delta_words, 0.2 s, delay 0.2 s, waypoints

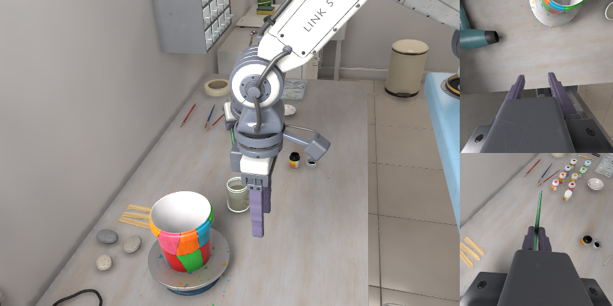R -27 529 882, -23 71 67, 96 6 26, 7. L 23 456 471, 0 100 0, 27 0 96, 44. Camera 738, -4 57 82, 100 6 0

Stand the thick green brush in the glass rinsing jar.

R left 9 down 5 near 21 tipaway 9 ccw 6 close 2 L right 1 away 1 tipaway 0
